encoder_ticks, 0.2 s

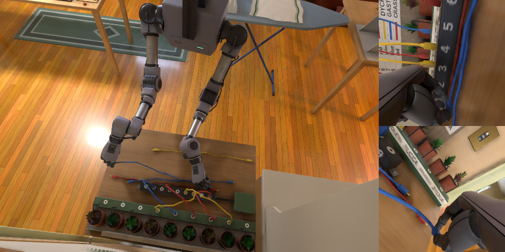R joints 37 -11 62 -23 -49 -8, 728 -205 66, 26 -30 -92, 96 21 20, 0, tips 15 36 124, 21 56 125, 5 45 63, -12 43 56, -28 40 50. L joints 29 -10 53 -71 -47 23, 672 289 18, 13 73 -67, -98 1 -18, 3, tips 15 -34 124, 22 -60 126, 5 -44 74, -11 -40 66, -27 -37 59. Torso joints 458. Base. Camera 980 252 1158, -47 -12 -87, -30 95 3
2472,1919,2757,1782,1486,1957,0,15,36,124,21,56,125,5,45,63,-12,43,56,-28,40,50,2376,1939,2652,1245,1518,2312,3,15,-34,124,22,-60,126,5,-44,74,-11,-40,66,-27,-37,59,458,0,0,2048

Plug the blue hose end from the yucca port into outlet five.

2471,1919,2759,1783,1484,1957,0,21,58,115,19,35,115,5,45,63,-12,43,56,-28,40,50,2373,1938,2658,1251,1514,2303,0,15,-38,124,22,-59,125,5,-43,74,-11,-40,66,-27,-38,59,457,0,0,2048
